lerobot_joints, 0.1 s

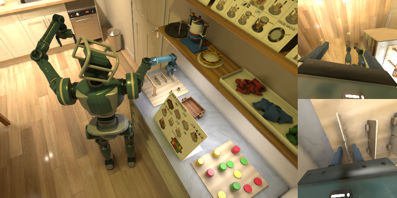R joints 78 18 103 45 92 76 95, 476 -596 44, 1 0 -100, -34 94 0, 31. L joints 113 35 -84 65 100 -115 33, 530 262 418, 0 0 -100, 0 -100 0, 110. Torso joints 474. Base. Camera -757 -210 1274, 61 -9 -79, -13 -99 1
{"right_j1.pos": 78.3, "right_j2.pos": 17.8, "right_j3.pos": 102.9, "right_j4.pos": 45.3, "right_j5.pos": 91.8, "right_j6.pos": 75.5, "right_j7.pos": 95.2, "right_grip.pos": 28, "left_j1.pos": 113.1, "left_j2.pos": 35.3, "left_j3.pos": -84.1, "left_j4.pos": 65.1, "left_j5.pos": 99.9, "left_j6.pos": -115.1, "left_j7.pos": 32.9, "left_grip.pos": 100, "t1.pos": 474.5, "forward.pos": 0.0, "left.pos": 0.0, "turn_left.pos": 0.0}

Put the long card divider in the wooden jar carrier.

{"right_j1.pos": 78.4, "right_j2.pos": 17.7, "right_j3.pos": 102.9, "right_j4.pos": 45.4, "right_j5.pos": 91.8, "right_j6.pos": 75.5, "right_j7.pos": 95.2, "right_grip.pos": 0, "left_j1.pos": 113.1, "left_j2.pos": 35.3, "left_j3.pos": -84.1, "left_j4.pos": 65.0, "left_j5.pos": 99.9, "left_j6.pos": -115.1, "left_j7.pos": 32.9, "left_grip.pos": 100, "t1.pos": 474.5, "forward.pos": 0.0, "left.pos": 0.1, "turn_left.pos": 0.0}
